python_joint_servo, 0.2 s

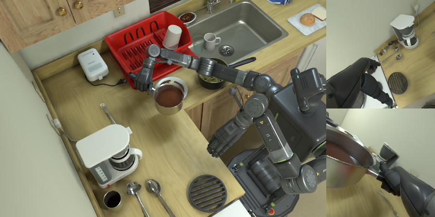R joints 60 64 -11 51 103 -86 -61, 523 -557 150, 34 27 -90, 69 58 44, 0, tips 54 100 78, 22 32 66, 5 35 68, -11 35 64, -28 39 63. L joints 124 4 -62 76 76 -115 68, 435 -42 388, 0 0 -100, -100 0 0, 96, tips 15 12 123, 21 -106 124, 4 -106 125, -13 -107 122, -28 -104 102. Torso joints 269. Camera 840 324 1485, -22 -48 -85, -86 50 -6
right.servo_j([1.047, 1.110, -0.196, 0.899, 1.802, -1.507, -1.067])
right.gripper.move(0.000)
right.move_thumb(0.054, 0.100, 0.078)
right.move_index(0.022, 0.032, 0.066)
right.move_middle(0.005, 0.035, 0.068)
right.move_ring(-0.011, 0.035, 0.064)
right.move_little(-0.028, 0.039, 0.063)
left.servo_j([2.162, 0.062, -1.075, 1.329, 1.323, -2.011, 1.183])
left.gripper.move(0.096)
left.move_thumb(0.015, 0.012, 0.123)
left.move_index(0.021, -0.106, 0.124)
left.move_middle(0.004, -0.106, 0.125)
left.move_ring(-0.013, -0.107, 0.122)
left.move_little(-0.028, -0.104, 0.102)
torso.move(0.269)

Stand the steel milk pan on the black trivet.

right.servo_j([1.074, 1.087, -0.176, 0.867, 1.761, -1.548, -1.049])
right.move_index(0.022, 0.034, 0.064)
right.move_middle(0.005, 0.037, 0.063)
right.move_ring(-0.011, 0.036, 0.061)
right.move_little(-0.028, 0.039, 0.061)
left.servo_j([2.155, 0.060, -1.073, 1.327, 1.318, -2.011, 1.180])
torso.move(0.274)
